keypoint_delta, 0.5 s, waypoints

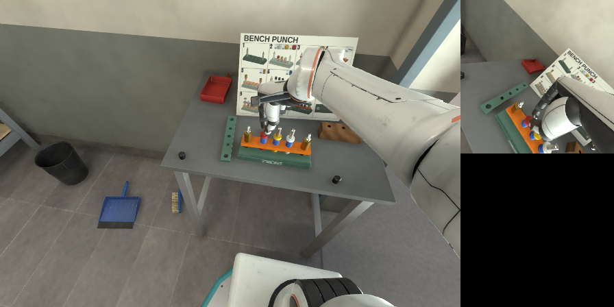R 112 467 488, 0 100 2, -22 -2 98, 0, tips 22 50 176, 23 78 178, 9 64 89, -14 61 79, -31 59 72. Base. Camera 597, 0 78 63, 100 0 0

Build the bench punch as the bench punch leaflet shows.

R499500499522502414482497591t500436500i498561501m500499511r500498509l501497509 B500500501
